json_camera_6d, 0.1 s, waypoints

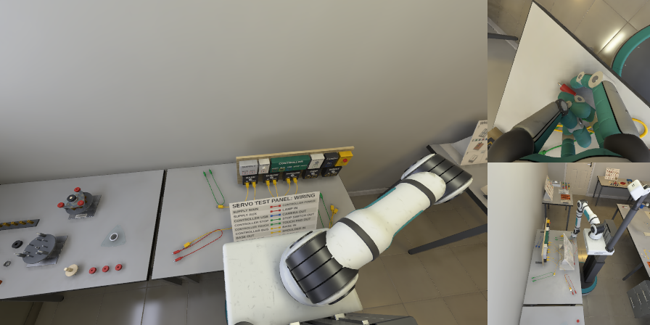R 535 398 1002, 34 43 84, -93 2 37, 27, tips 0 32 86, 20 -9 144, -3 -10 125, -15 16 144, 18 6 102. Base. Camera 1858, 0 -60 -80
{"arm": {"position": [0.535, 0.398, 1.002], "rotation": [-0.143, 0.903, -0.404, -0.929, 0.019, 0.370], "gripper": 0.027, "thumb": [0.000, 0.032, 0.086], "index": [0.020, -0.009, 0.144], "middle": [-0.003, -0.010, 0.125], "ring": [-0.015, 0.016, 0.144], "little": [0.018, 0.006, 0.102]}, "base": [0.000, 0.000, 0.000]}

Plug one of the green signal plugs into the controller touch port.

{"arm": {"position": [0.533, 0.382, 0.988], "rotation": [-0.133, 0.906, -0.402, -0.932, 0.023, 0.361], "gripper": 0.037, "thumb": [0.000, 0.029, 0.100], "index": [0.022, -0.010, 0.145], "middle": [-0.013, -0.018, 0.106], "ring": [-0.018, 0.021, 0.145], "little": [0.021, 0.007, 0.091]}, "base": [0.000, 0.000, 0.000]}
